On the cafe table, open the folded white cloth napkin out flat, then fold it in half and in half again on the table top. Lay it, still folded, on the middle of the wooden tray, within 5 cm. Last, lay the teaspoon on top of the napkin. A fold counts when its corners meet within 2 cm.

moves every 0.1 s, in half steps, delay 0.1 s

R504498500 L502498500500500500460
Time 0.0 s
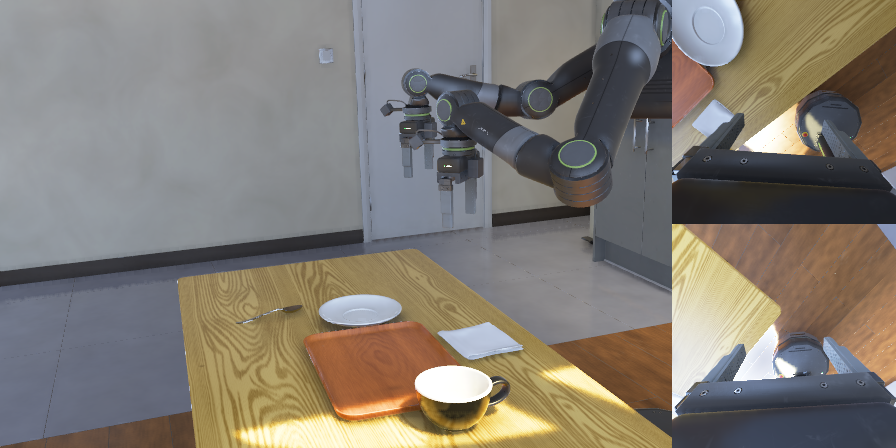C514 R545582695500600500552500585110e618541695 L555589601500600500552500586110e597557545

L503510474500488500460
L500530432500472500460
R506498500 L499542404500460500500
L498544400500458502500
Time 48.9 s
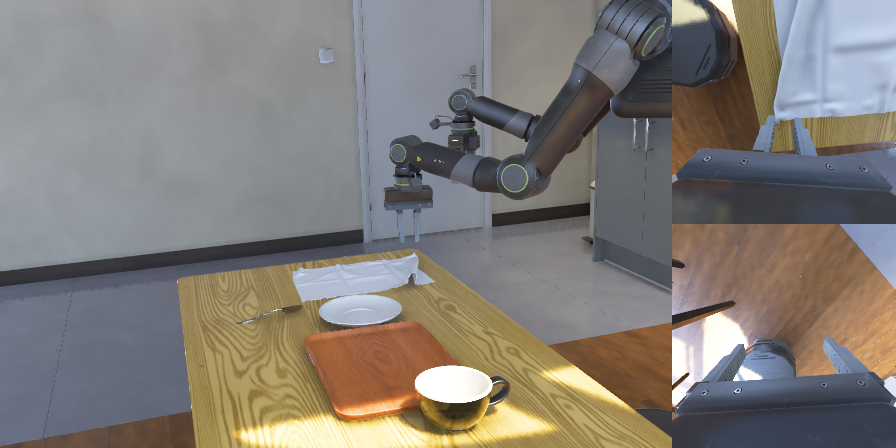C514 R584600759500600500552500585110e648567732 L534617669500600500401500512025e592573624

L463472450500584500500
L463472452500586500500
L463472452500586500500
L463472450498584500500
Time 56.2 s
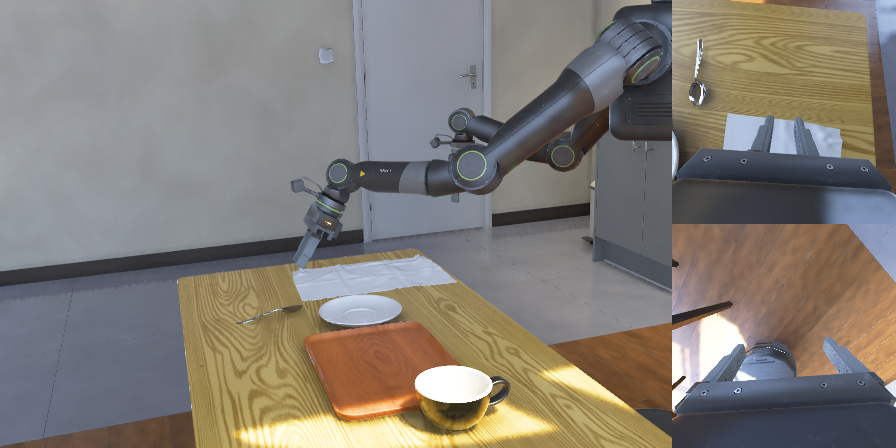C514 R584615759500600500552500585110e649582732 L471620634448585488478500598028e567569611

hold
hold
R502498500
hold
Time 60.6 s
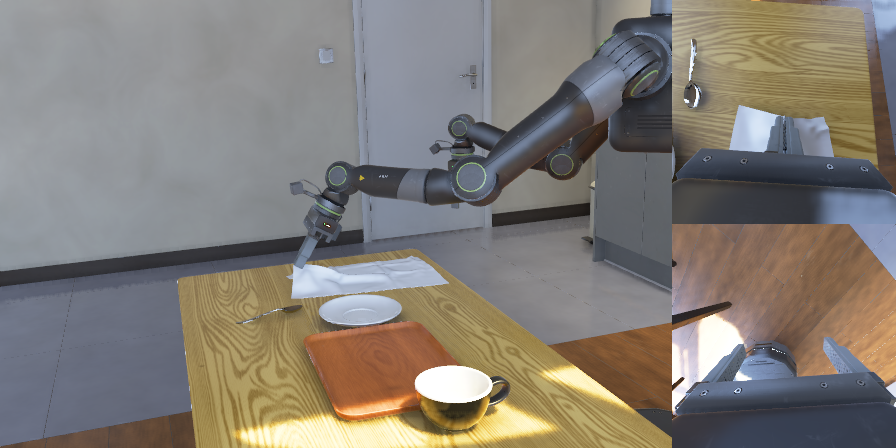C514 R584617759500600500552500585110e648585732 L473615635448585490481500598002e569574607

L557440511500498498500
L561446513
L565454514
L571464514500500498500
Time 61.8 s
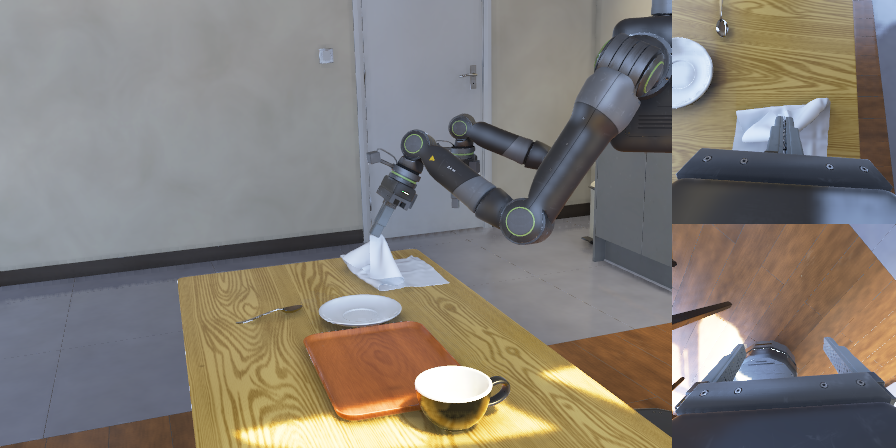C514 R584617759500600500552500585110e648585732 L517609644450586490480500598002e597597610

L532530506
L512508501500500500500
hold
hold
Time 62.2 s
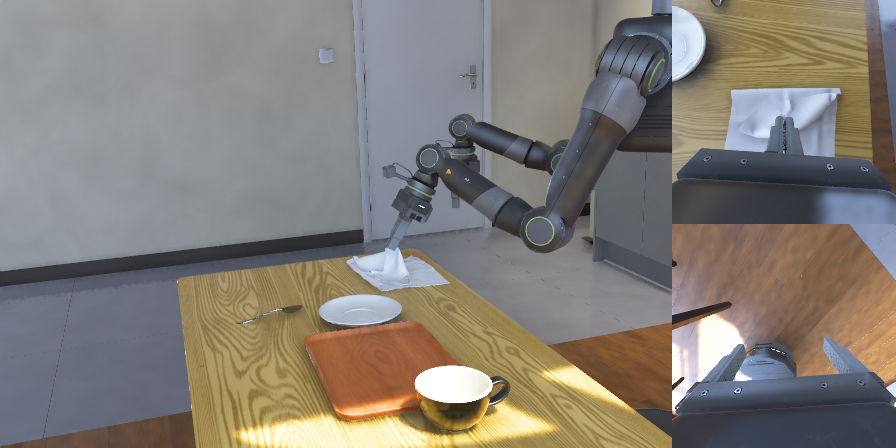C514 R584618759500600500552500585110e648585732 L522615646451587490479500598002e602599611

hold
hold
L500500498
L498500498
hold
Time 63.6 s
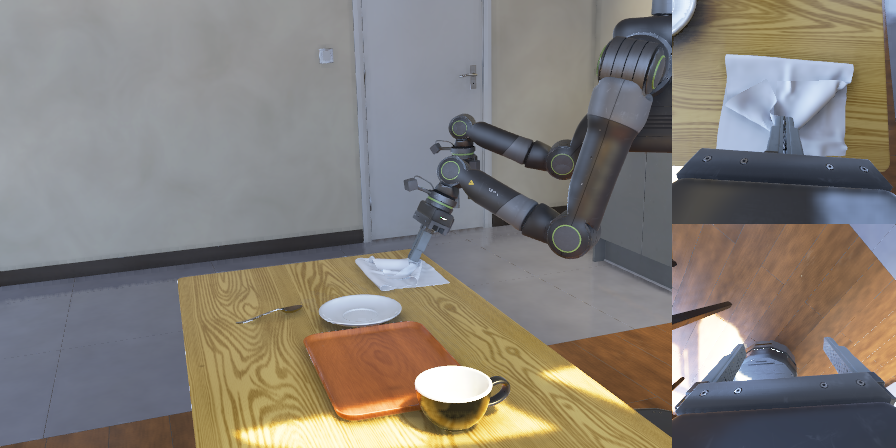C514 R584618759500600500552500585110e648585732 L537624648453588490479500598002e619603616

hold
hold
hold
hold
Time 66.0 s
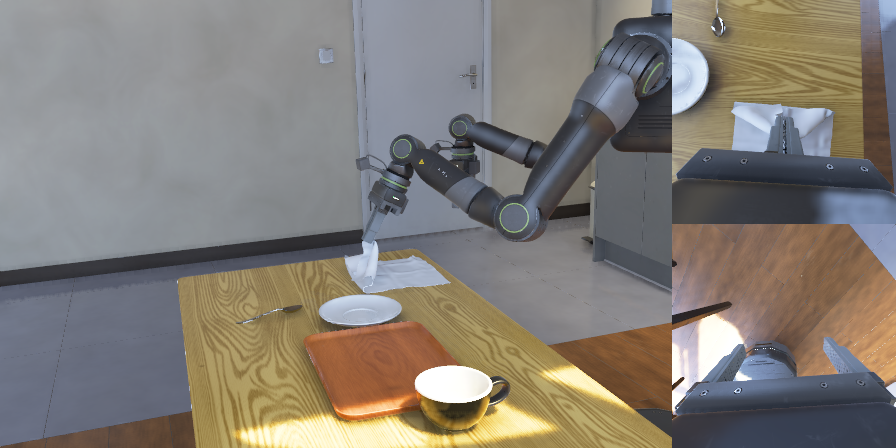C514 R584618759500600500552500585110e648585732 L511610643453588490480500598002e589592607

L557542513
L553540511
L534526506
hold
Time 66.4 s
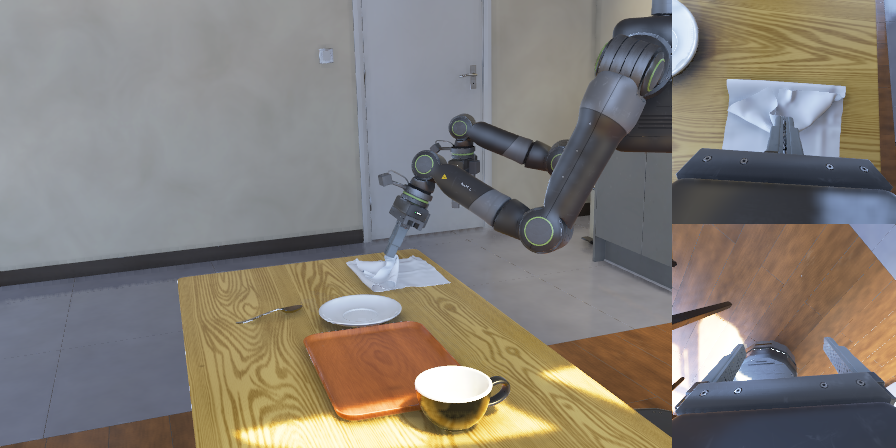C514 R584617759500600500552500585110e648585732 L523620645454588490480500598002e603599610

hold
hold
hold
L522508503
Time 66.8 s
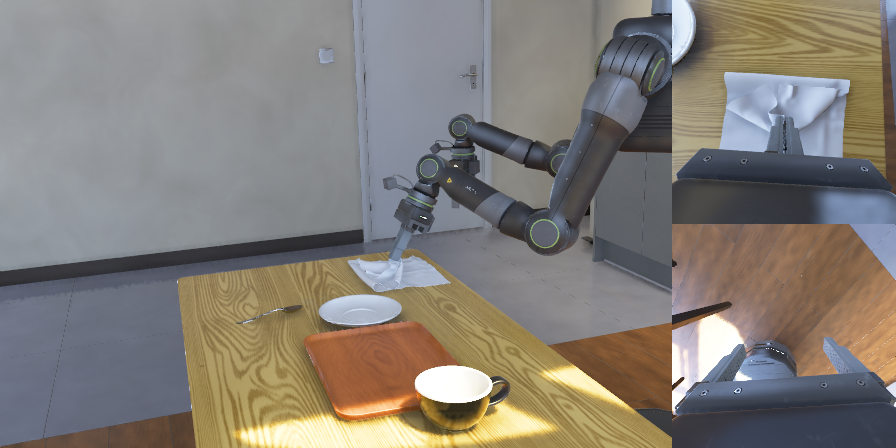C514 R584618759500600500552500585110e648585732 L524621645454588490480500598002e604600610

L542518506
L550522505
L544520506
L526512505
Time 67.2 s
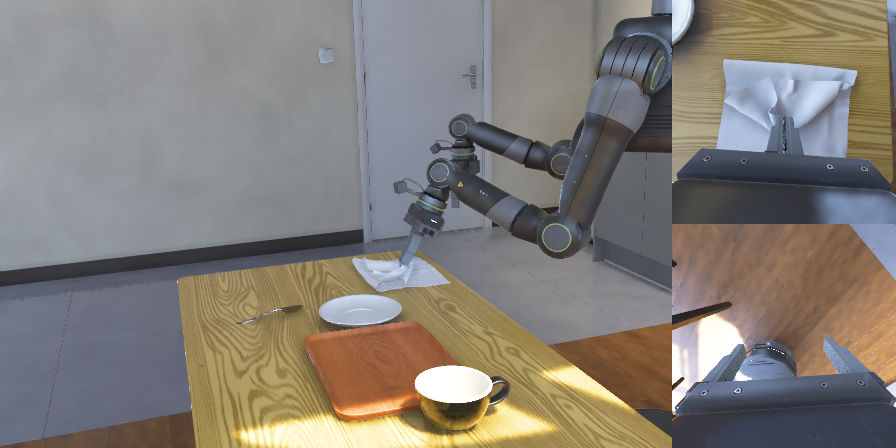C514 R584617759500600500552500585110e648585732 L531625646454588490479500598002e612602612

L510502501
hold
hold
L502498498502500500523
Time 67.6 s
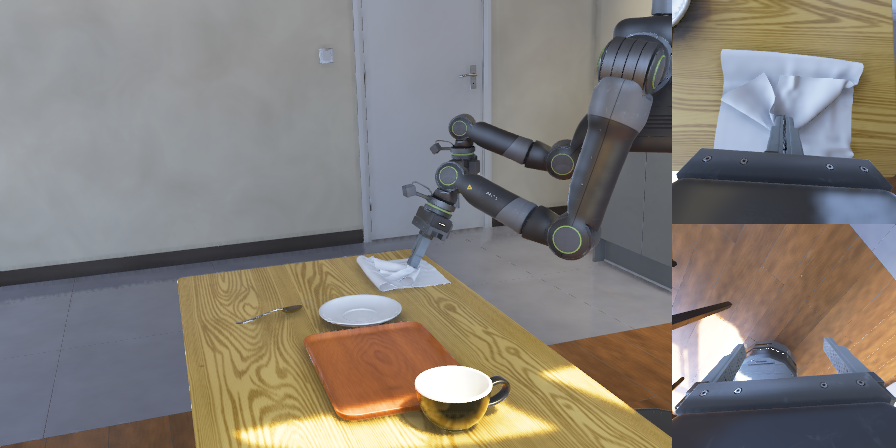C514 R584618759500600500552500585110e648585732 L534626647454588490479500598002e616603613

hold
hold
hold
hold
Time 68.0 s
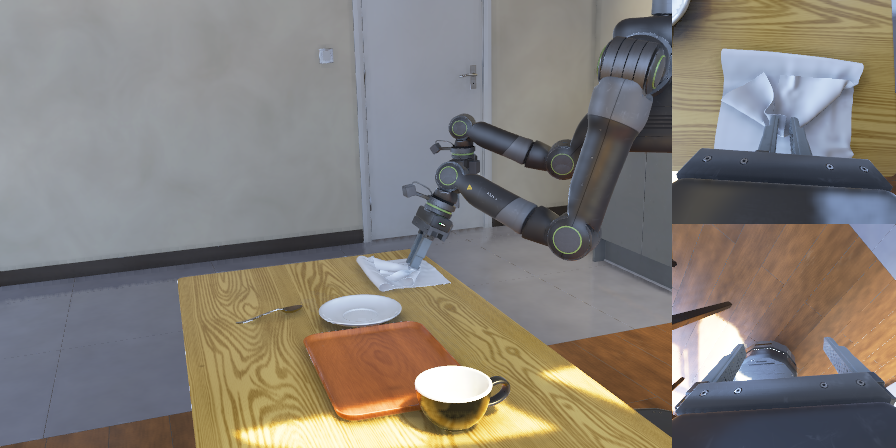C514 R584617759500600500552500585110e648585732 L534626647454588491479499598025e616603613

hold
L502494500
L506472500
L506452500498502498484
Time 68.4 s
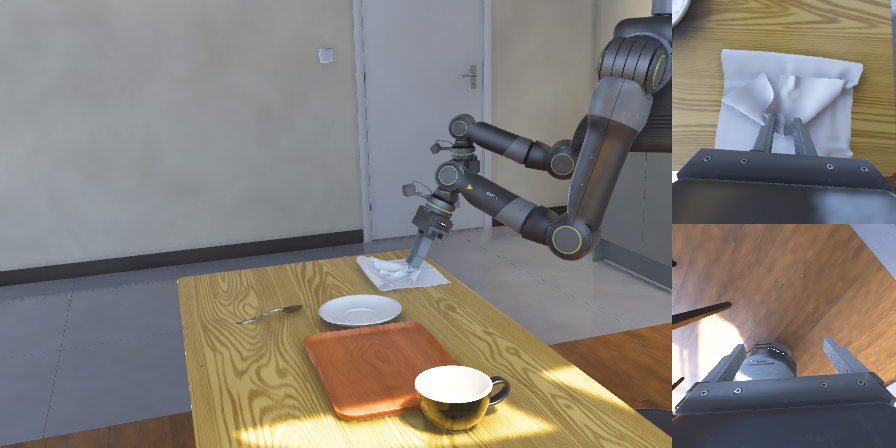C514 R584618759500600500552500585110e648585732 L535625647454588491479500598025e616603613

L492458498493520486500
L474474493491542474500
L463482488490550470500
L463482488492552470500
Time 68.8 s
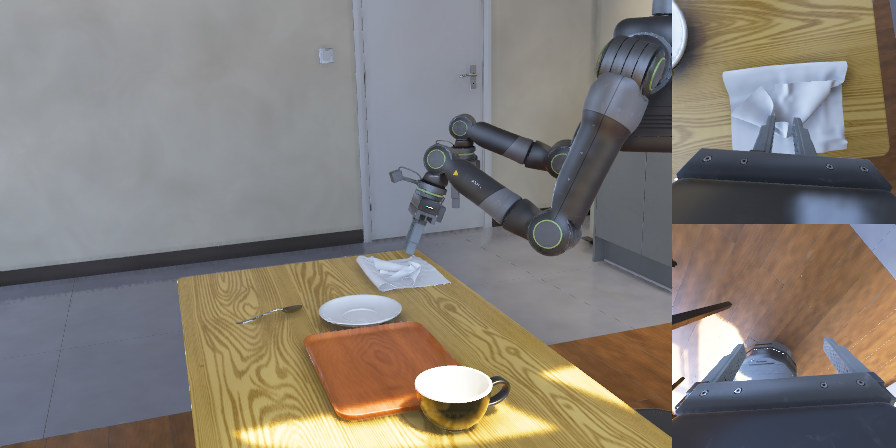C514 R584618759500600500552500585110e648585732 L530617646467594495506507600009e600598608

L467480490494552470500
L469480492496552472500
L467480492501554474500
L469482490503550476500
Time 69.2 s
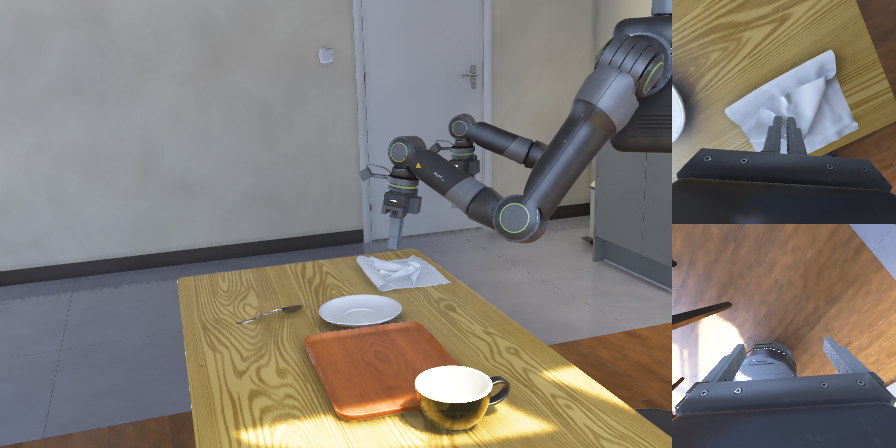C514 R584617759500600500552500585110e648585732 L522613644488599502547504588007e583588602

L482488493503530486500
hold
hold
L502496500500500500500
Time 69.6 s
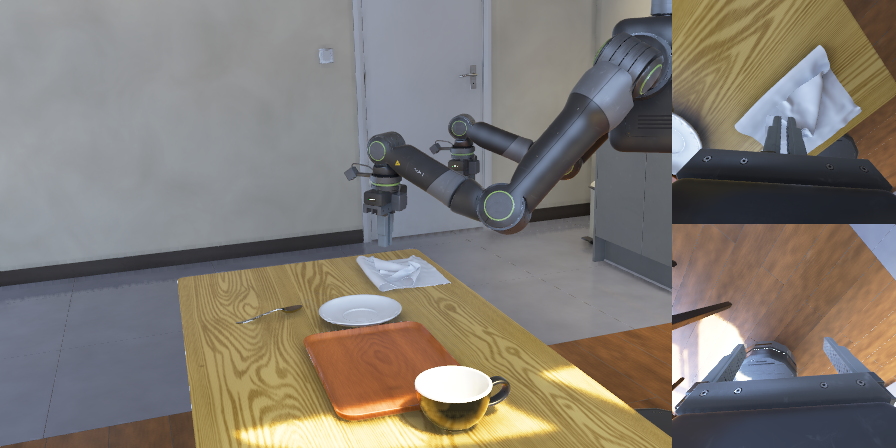C514 R584617759500600500552500585110e648585732 L520612643495600505559499581007e578584601

L502498500
L500500500500504500500
L496510494496532500500
L491518486494562498500
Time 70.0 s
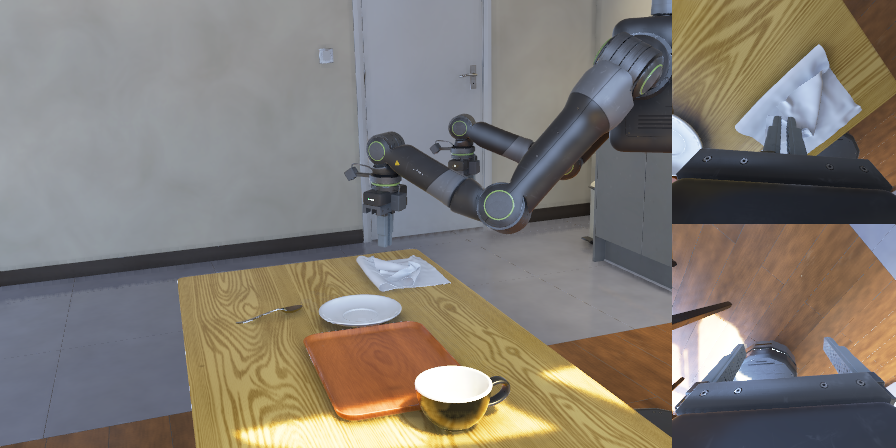C514 R584617759500600500552500585110e648585732 L519613643496600504567500574007e578584601

L491520482494574498500
L489520483496576498500
L489522485496576496500
L489522485496576496500
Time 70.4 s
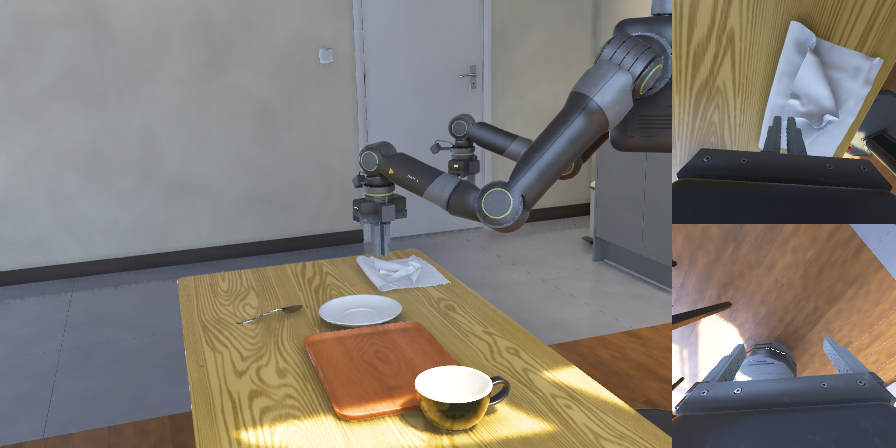C514 R584617759500600500552500585110e648585732 L516618639499600502595500532007e577583600

L489522483498576496500
L491522484498570496500
L495526490498544498500
L500530498
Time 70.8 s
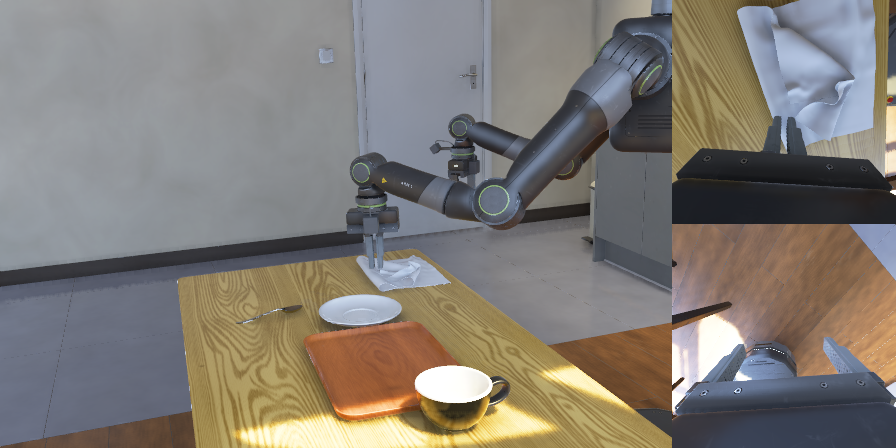C514 R584617759500600500552500585110e648585732 L514624636503600499597497477007e575582600

L504530500
L504528500500500502526
L504516500
L504506500
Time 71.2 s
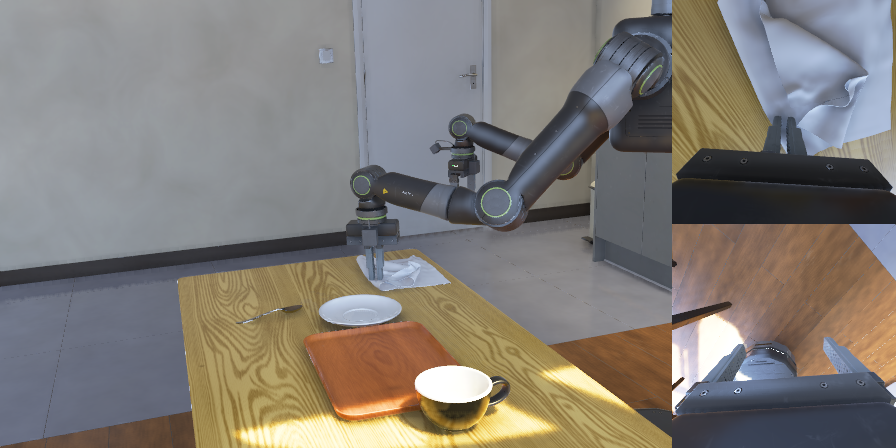C514 R584617759500600500552500585110e648585732 L514630636502600499597498476013e577583601

hold
hold
hold
L504502500500498498526
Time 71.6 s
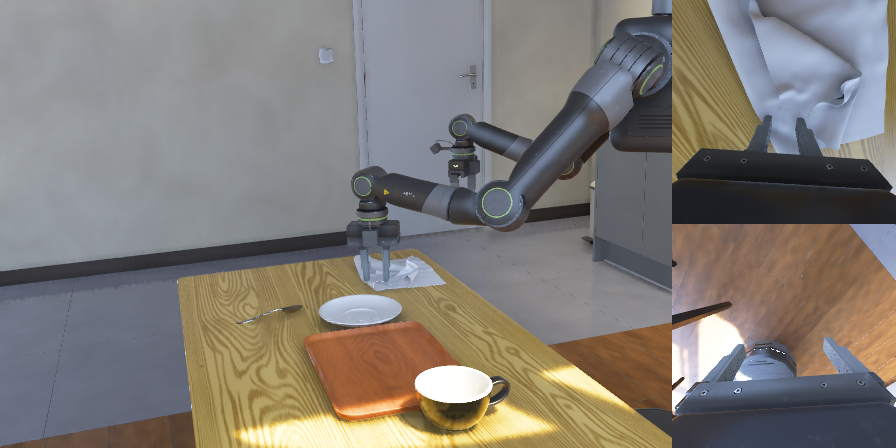C514 R584617759500600500552500585110e648585732 L514630636502600499597498476033e577583601

L512500497
L520500495500500500538
L524502493
L524502493500500498537
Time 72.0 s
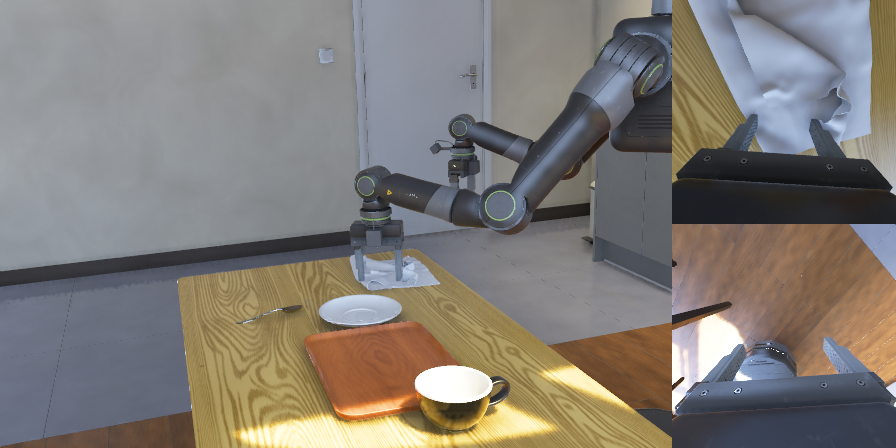C514 R584617759500600500552500585110e648585732 L517630635502600499597498476085e579585599

L524500495
L524500495
L526502495
L526500493
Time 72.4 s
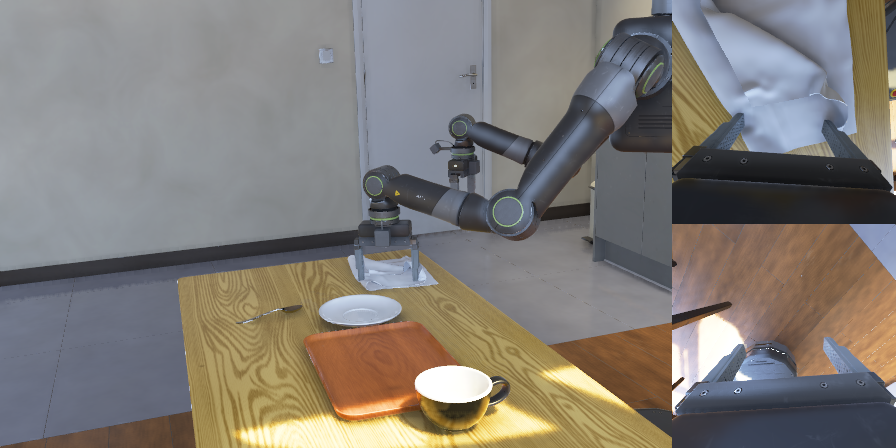C514 R584618759500600500552500585110e648585732 L521630634502600500597498476110e581587597

L528500492
L524500493
L516500495
L508496498500500500500
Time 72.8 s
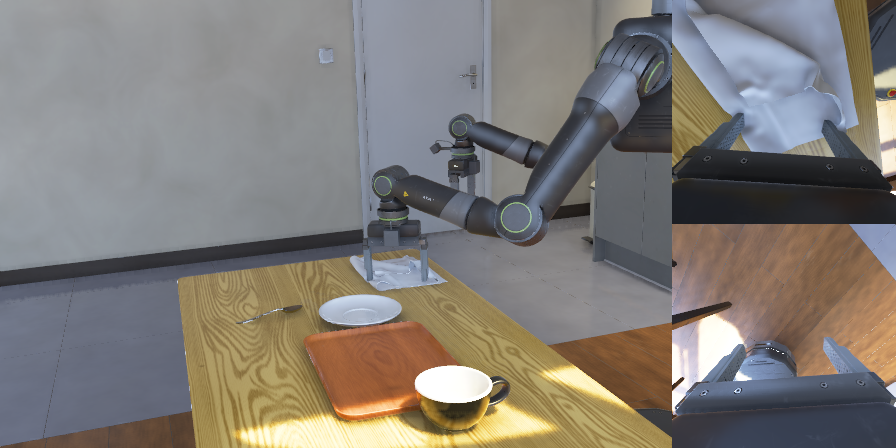C514 R584617759500600500552500585110e648585732 L525630633502600500597498476110e585590595

L504472500502500502500
L502444502506500506490
L504432506509498510460
L508436508506500508460
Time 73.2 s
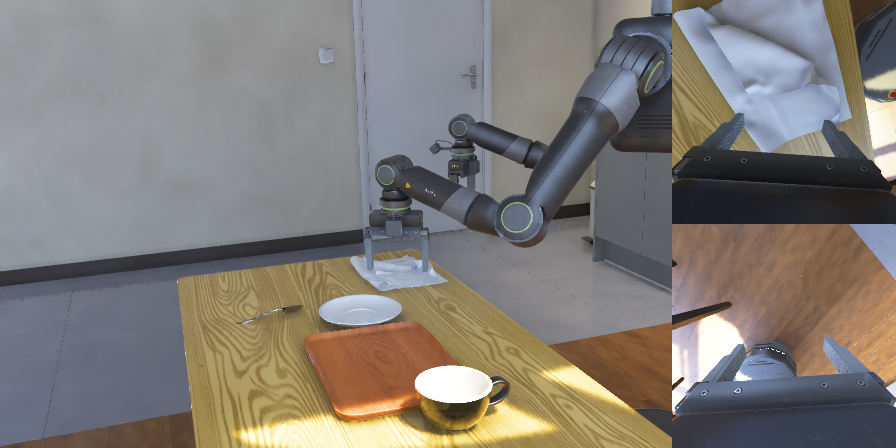C514 R584617759500600500552500585110e648585732 L526622633499600503597502476110e584589592

L506462506504500504460
L502488504502500502460
L500498500500500500460
L502498500500500500460
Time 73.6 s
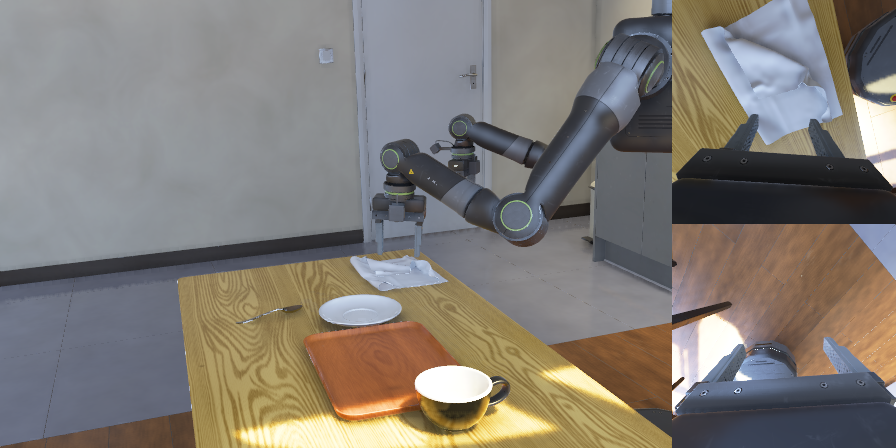C514 R584618759500600500552500585110e648585732 L526615634495600505597506477070e583588590

L502498500500500500460
L502498500500500500460
L502498502500500500460
L502498500500500500473
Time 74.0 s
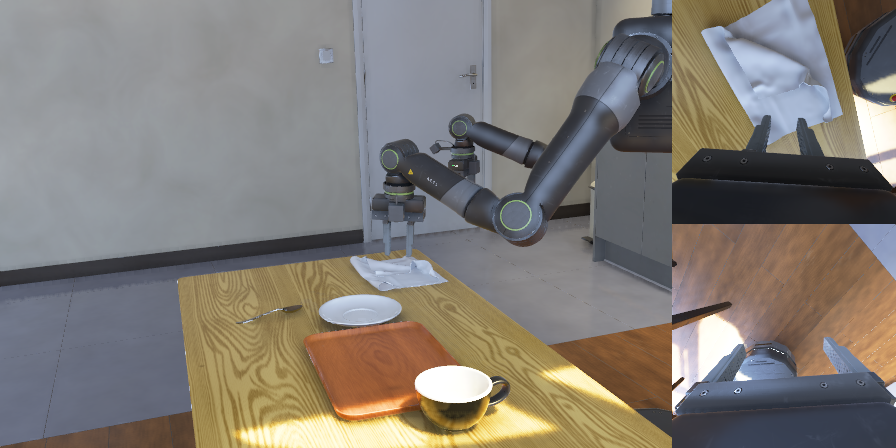C514 R584617759500600500552500585110e648585732 L526615634496600505597505477029e583588590

hold
hold
hold
L490504503500466498500
L476512505500432494500
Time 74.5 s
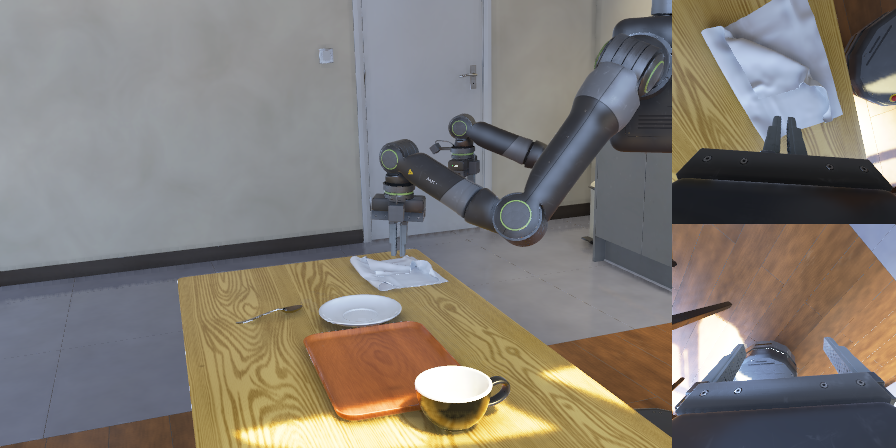C514 R584617759500600500552500585110e648585732 L526616634496600505597505477008e583588590

L470514506500422494500
L470514506500422494500
L470514506500424494500
L470514506500424494500
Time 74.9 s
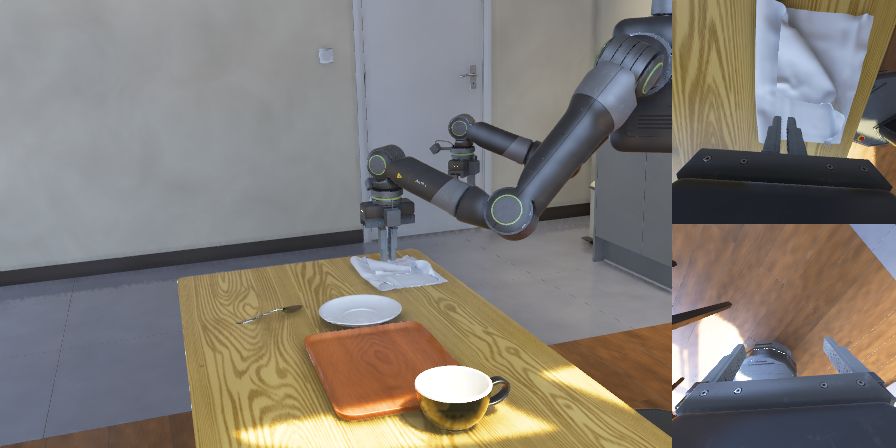C514 R584617759500600500552500585110e648585732 L519619635499600503592500539008e578584596

L472514506498422496500
L474514505498426496500
L484520503498456498500
L498526500500486500500
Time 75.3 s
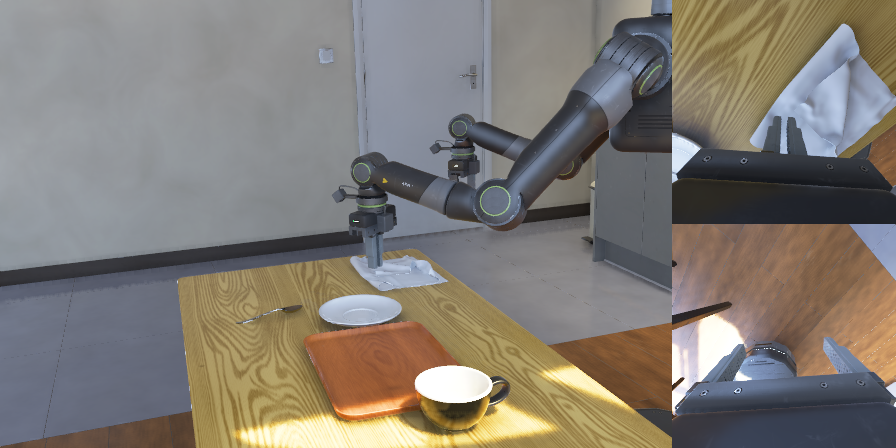C514 R584617759500600500552500585110e648585732 L512623637502600502558497581008e575581600

L504530500
L502528498500500502526
L502516500
hold
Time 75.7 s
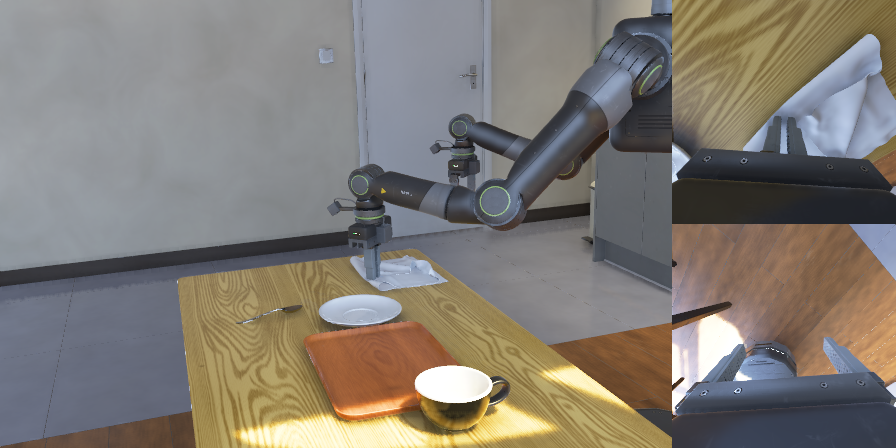C514 R584617759500600500552500585110e648585732 L512630636501600502556498583008e576582600

L504500500
hold
hold
L504500500500500498525
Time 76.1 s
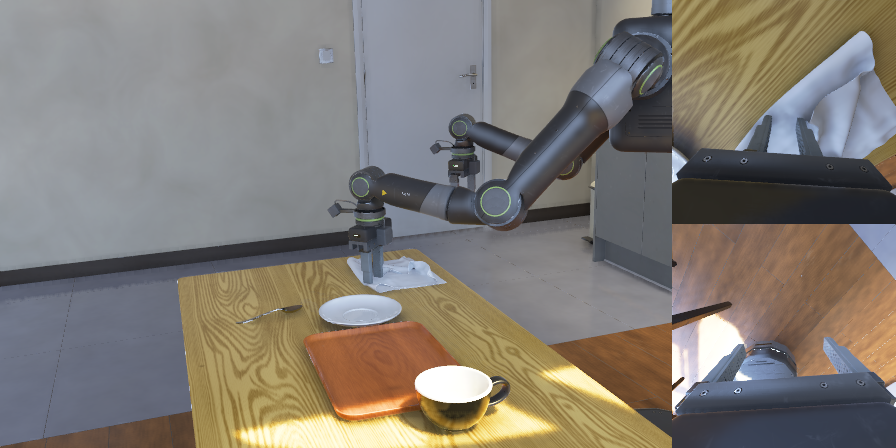C514 R584617759500600500552500585110e648585732 L512630637501600502556498583034e576583600

L508500508
L513500515500500500537
L515500517
L515500517500500500537
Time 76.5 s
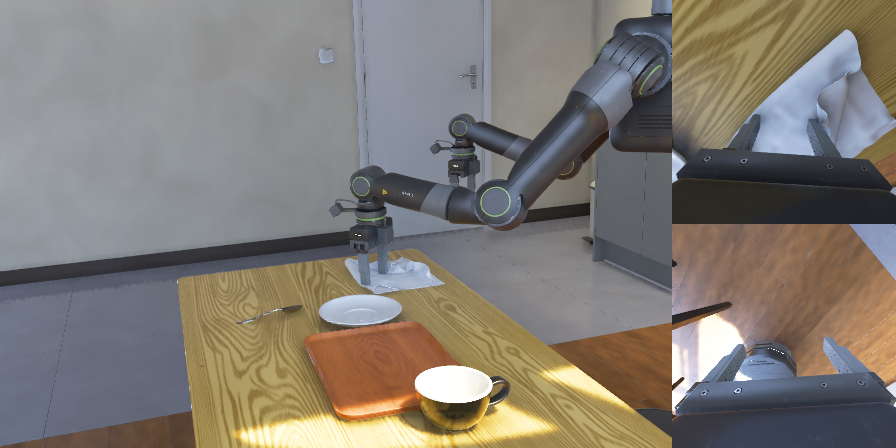C514 R584617759500600500552500585110e648585732 L514630639501600502556498583080e577583602

L515500517
L515500517
L515500517
L517500519
